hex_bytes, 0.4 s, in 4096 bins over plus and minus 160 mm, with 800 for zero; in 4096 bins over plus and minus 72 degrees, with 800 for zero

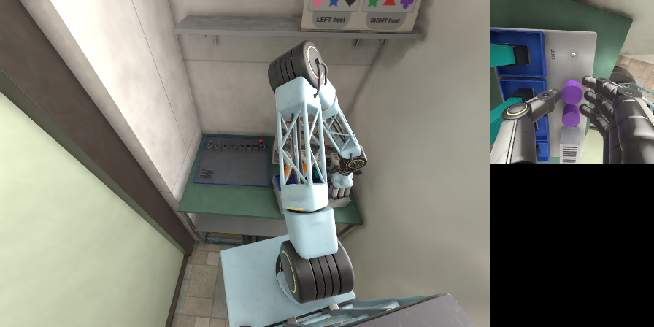R 464 823 493, 4 100 1, 12 0 -99, 42, tips 0 -32 176, 30 25 177, 0 33 179, -30 26 177. Base. Camera 952, 0 77 64, 100 0 0

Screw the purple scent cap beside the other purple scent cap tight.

7FC7F97BE82C7FF417AA38007CF7FE80086981080081A7F480085680D800800800
